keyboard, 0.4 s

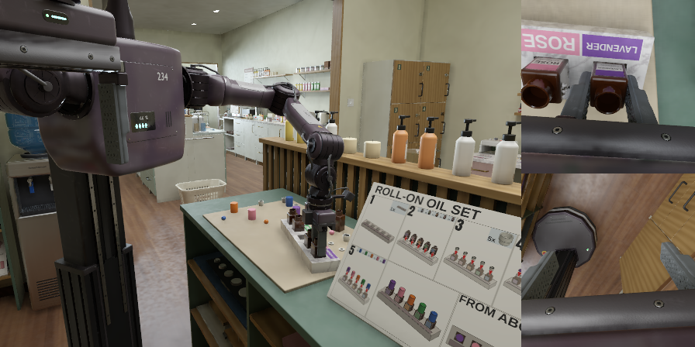R -166 51 266, 0 100 0, -43 0 -90, 110. L 156 416 859, 0 100 0, 20 0 -98, 34. Base. Camera 478, 0 23 97, 100 1 0

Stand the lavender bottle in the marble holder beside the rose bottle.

L> z16
